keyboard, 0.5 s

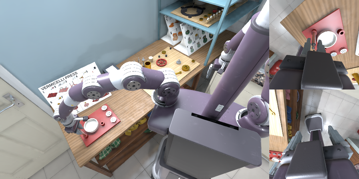R 427 704 584, 0 100 0, 91 0 -42, 94. L -441 817 332, -1 100 -1, 5 1 100, 25. Base. Camera 948, -9 79 60, 99 12 0

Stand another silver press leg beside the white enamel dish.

L> d11 r52 w16 e1
